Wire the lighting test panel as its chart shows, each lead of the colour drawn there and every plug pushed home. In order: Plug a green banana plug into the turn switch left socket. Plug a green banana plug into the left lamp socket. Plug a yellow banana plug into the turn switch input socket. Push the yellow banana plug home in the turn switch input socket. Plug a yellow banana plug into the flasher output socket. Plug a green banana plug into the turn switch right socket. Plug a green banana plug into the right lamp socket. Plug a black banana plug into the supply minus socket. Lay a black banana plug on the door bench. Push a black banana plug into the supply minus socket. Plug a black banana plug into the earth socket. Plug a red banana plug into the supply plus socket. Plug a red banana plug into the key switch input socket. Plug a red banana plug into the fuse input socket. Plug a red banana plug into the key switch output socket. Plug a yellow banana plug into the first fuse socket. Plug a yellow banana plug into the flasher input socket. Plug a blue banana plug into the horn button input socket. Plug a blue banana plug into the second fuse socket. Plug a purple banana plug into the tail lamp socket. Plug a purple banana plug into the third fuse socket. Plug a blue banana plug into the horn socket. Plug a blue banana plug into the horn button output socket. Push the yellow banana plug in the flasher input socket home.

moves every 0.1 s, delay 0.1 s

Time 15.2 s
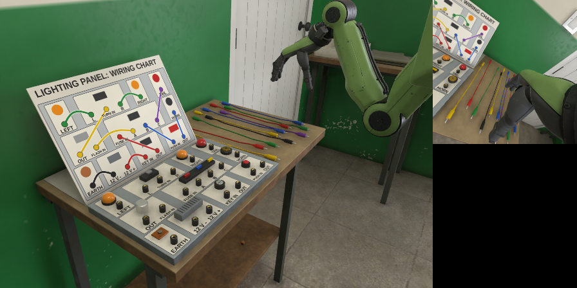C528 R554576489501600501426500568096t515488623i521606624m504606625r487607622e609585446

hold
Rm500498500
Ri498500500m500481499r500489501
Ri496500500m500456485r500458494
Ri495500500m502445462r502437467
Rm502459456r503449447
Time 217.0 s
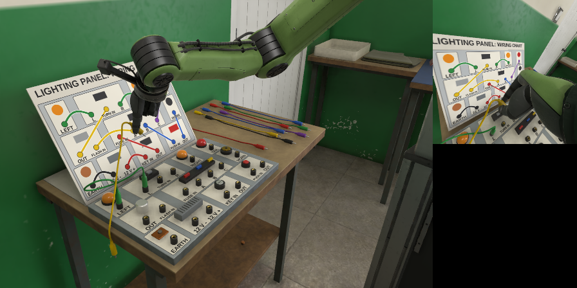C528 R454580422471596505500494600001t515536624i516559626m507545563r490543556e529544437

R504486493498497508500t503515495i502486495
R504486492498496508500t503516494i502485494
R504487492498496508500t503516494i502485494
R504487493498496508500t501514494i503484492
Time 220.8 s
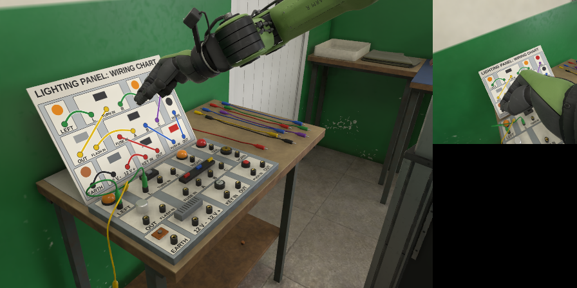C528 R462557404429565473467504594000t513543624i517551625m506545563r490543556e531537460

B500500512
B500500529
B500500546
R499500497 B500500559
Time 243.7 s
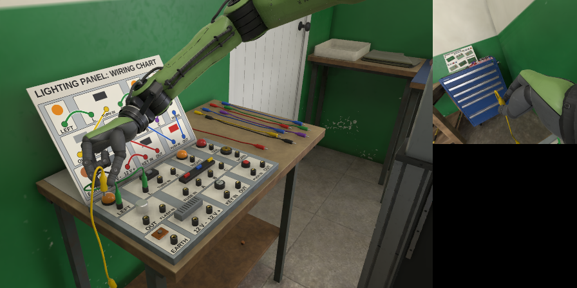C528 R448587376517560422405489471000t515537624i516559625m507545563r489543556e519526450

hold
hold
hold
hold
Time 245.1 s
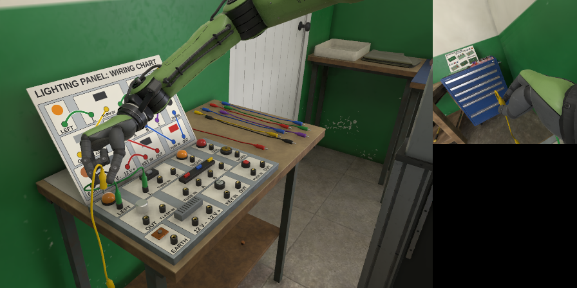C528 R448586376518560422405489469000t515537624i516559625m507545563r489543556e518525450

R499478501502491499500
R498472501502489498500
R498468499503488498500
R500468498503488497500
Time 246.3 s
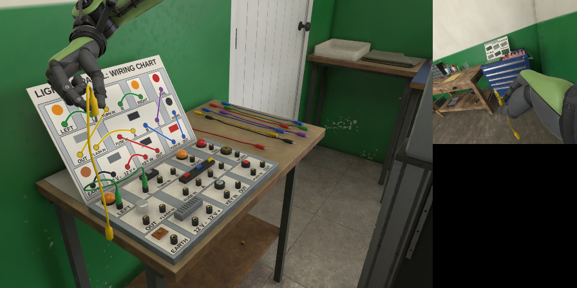C528 R450549376555563445431497428000t515537624i516559625m507545563r489543556e503495441

R515485498500487500500
R516488497500487500500
R517490497500487500500
R518492497500487501500
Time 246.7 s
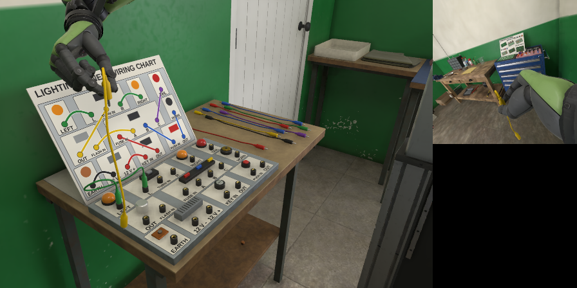C528 R457542375564563456446497416000t515537624i516559625m507545563r489543556e501490438

R518493497500487500500
R518494498500487500500
R518495498500487500500
R518496497501487500500
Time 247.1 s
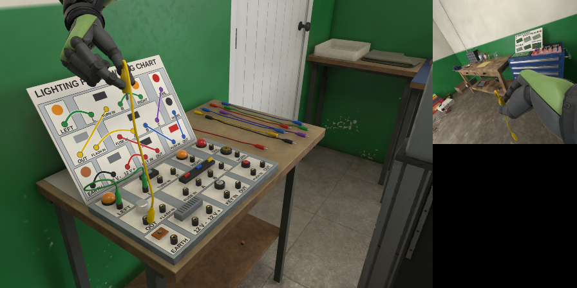C528 R465540375571564469463497407000t515537624i516559625m507545563r489543556e500486435

R517498498501487501500
R517498499500487501500
R517498499500487500500
R516499498501487500500
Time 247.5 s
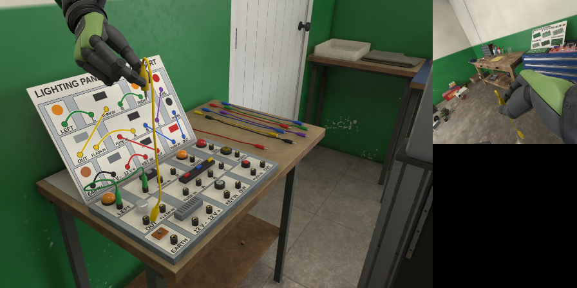C528 R473539375575564484481497402000t515537624i516559625m507545563r489543556e499482431

R516500498501487500500
R516501498500487500500
R515501498500487500500
R515501498500487500500
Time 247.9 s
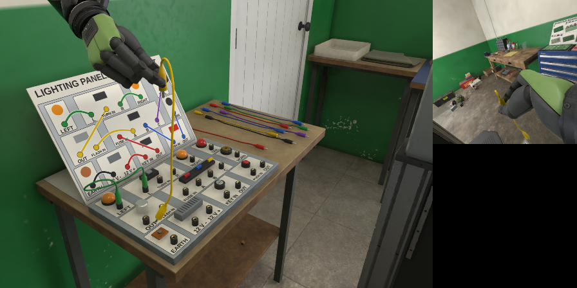C528 R480539375576565499501498400000t515537624i516559625m507545563r489543556e497479426

R515502498500487500500
R515503497500487500500
R514504497500488499500
R514504497500489499500
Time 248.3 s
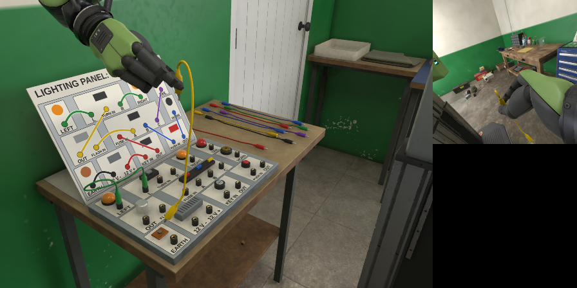C528 R487540375575565514520498402000t515537624i516559625m507545563r489543556e495476420

R512504498500490499500
R511503498500491499500
R510503498499492499500
R508502498499493499500
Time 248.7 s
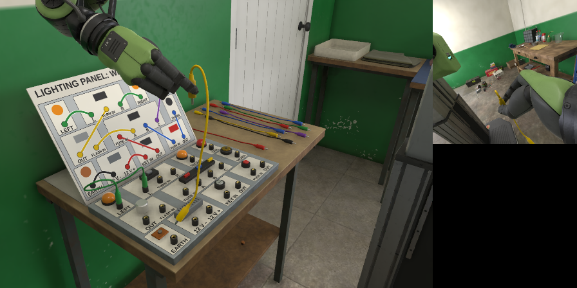C528 R492542375573564525534497406000t515537624i516559625m507545563r489543556e494474413

R506502499500495499500
R505501499500496499500
R504501499500497499500
R502501500
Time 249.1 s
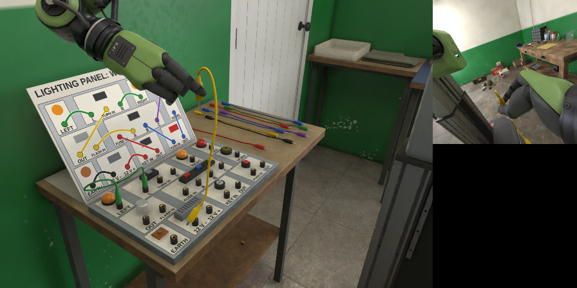C528 R494543375572563530541496409000t515537624i516559625m507545563r489543556e493474410

hold
hold
hold
hold
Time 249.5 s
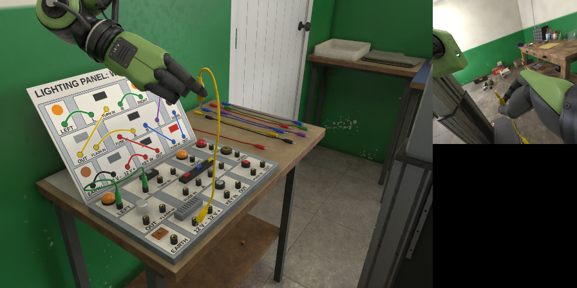C528 R495543375572563530542496409000t515537624i516559625m507545563r489543556e493474409

B500500499
B500500493
B500500481
B500500467
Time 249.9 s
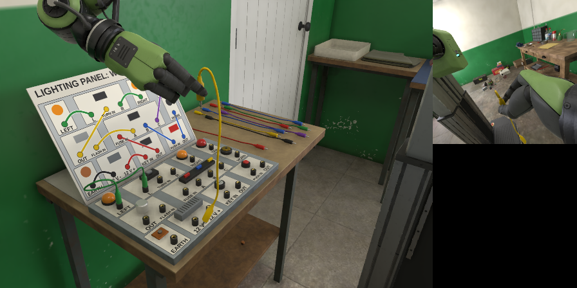C528 R494543376572563529540496409000t515537624i516559625m507545563r489543556e493474410

B500500455
B500500445
R500500501 B500500436
B500500429
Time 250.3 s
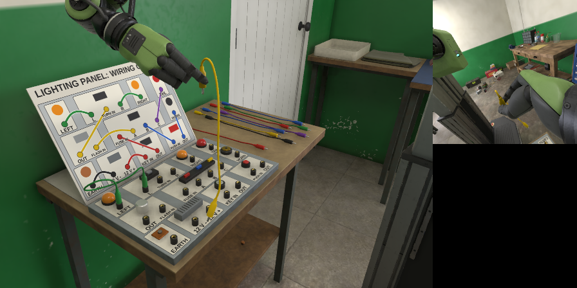C528 R495543394576563519527496404000t515537624i516559625m507545563r489543556e498474425

B500500425
B500500423
B500500424
B500500427
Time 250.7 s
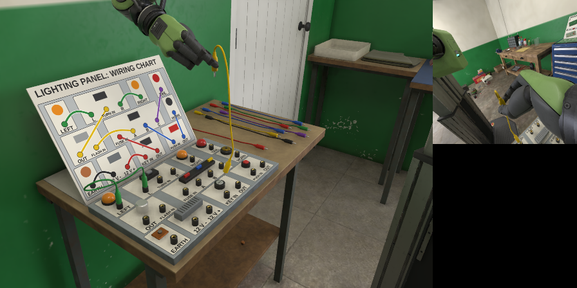C528 R501543421578563501505496400000t515537624i516559625m507545563r489543556e510474450

B500500432
B500500440
B500500450
B500500461
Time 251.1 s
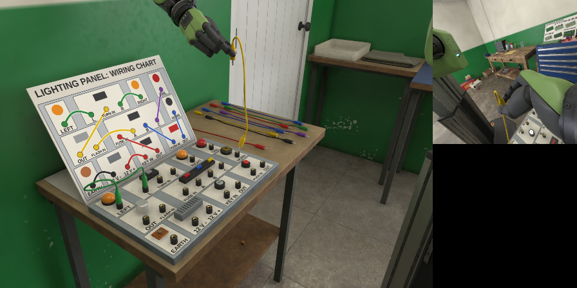C528 R511543443577563486485496401000t515537624i516559625m507545563r489543556e527474471

B500500473
B500500487
R500499498500499500500
hold
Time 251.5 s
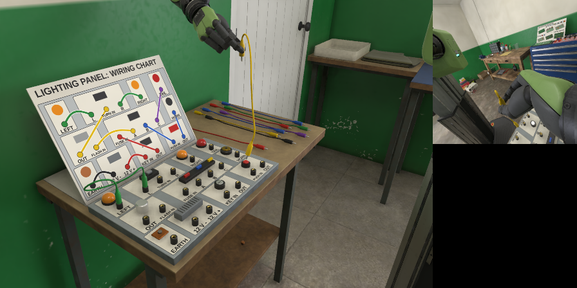C528 R516543450576563481479496402000t515537624i516559625m507545563r489543556e535474478

hold
hold
R500500500
hold
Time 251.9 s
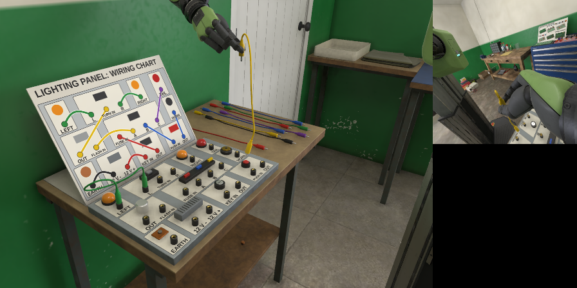C528 R515543450576563482480496402000t515537624i516559625m507545563r489543556e535473478

hold
hold
hold
hold
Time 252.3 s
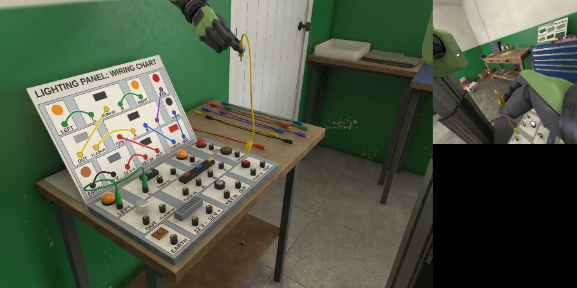C528 R515543450576563482480496402000t515537624i516559625m507545563r489543556e534473478

hold
hold
hold
hold
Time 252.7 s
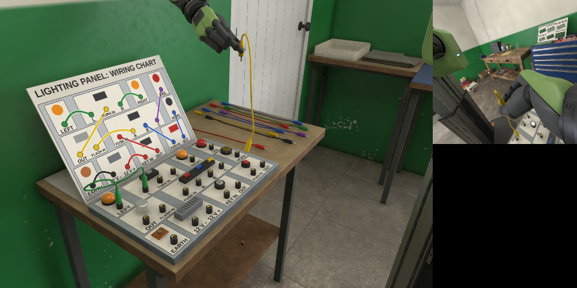C528 R515543450576563482480496402000t515537624i516559625m507545563r489543556e534473478

hold
hold
hold
hold
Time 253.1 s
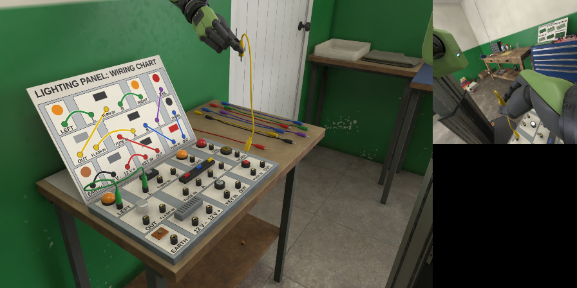C528 R515543450576563482480496402000t515537624i516559625m507545563r489543556e534473478

hold
hold
hold
hold
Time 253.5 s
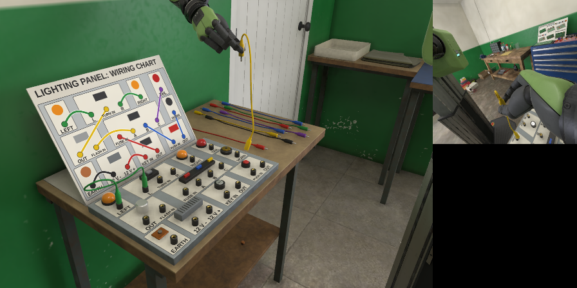C528 R515543450576563482480496402000t515537624i516559625m507545563r489543556e534473478

hold
hold
hold
hold
hold
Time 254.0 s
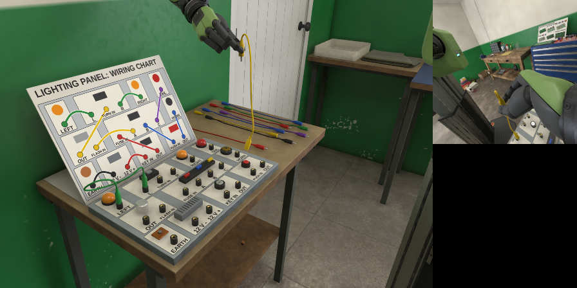C528 R515543450576563482480496402000t515537624i516559625m507545563r489543556e534473478

hold
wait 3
R500502499
R501504499501500500500
R501506499
